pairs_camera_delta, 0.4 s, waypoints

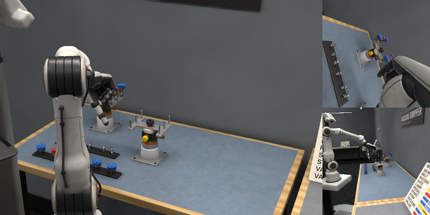R -213 19 1750, 41 83 38, -4 -40 91, 87, tips 21 -7 177, 21 139 178, 9 62 106, -14 57 93, -30 56 85. Camera 917, 1 -91 -41

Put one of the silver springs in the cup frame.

position x=+1 y=+29 z=+14 rotation rx=+0.1 ry=+0.0 rz=+0.0 grip=-20 thumb thumb_x=+0 thumb_y=+16 thumb_z=+0 index index_x=+0 index_y=-14 index_z=+0 middle middle_x=+0 middle_y=+0 middle_z=+0 ring ring_x=+0 ring_y=+0 ring_z=+0 little little_x=+0 little_y=+0 little_z=+0
